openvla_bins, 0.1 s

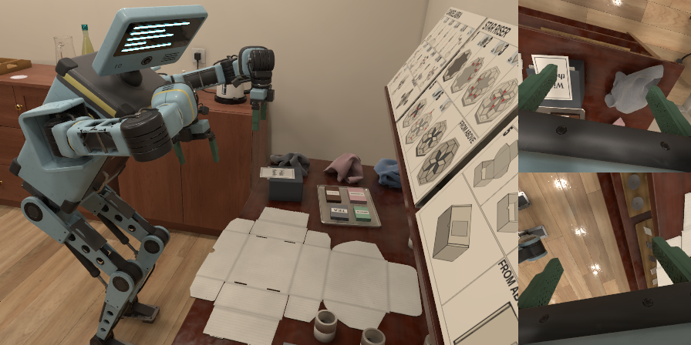R -190 -42 1293, 19 89 41, 94 -5 -34, 110. L 2 -177 1426, -4 90 43, 22 -41 88, 110. Base. Camera 669, 4 -90 -43

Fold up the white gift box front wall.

128 128 128 125 127 124 255 128 128 128 128 128 128 255 128 128 128
